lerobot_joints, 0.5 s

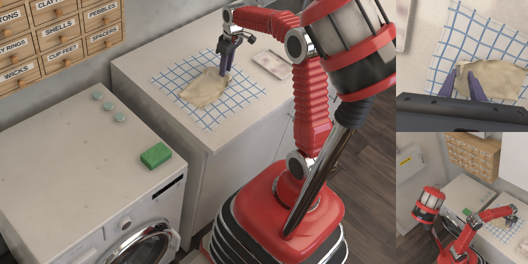R joints 16 23 94 0 64 -28, 561 -162 952, -1 0 -100, -19 98 0, 34. Camera -255 931 2120, 42 -50 -76, -69 -72 10
{"j1.pos": 16.5, "j2.pos": 22.6, "j3.pos": 94.3, "j4.pos": -0.4, "j5.pos": 63.6, "j6.pos": -27.5, "grip.pos": 26}

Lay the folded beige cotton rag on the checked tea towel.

{"j1.pos": 16.3, "j2.pos": 23.6, "j3.pos": 95.9, "j4.pos": -0.2, "j5.pos": 61.0, "j6.pos": -27.4, "grip.pos": 0}
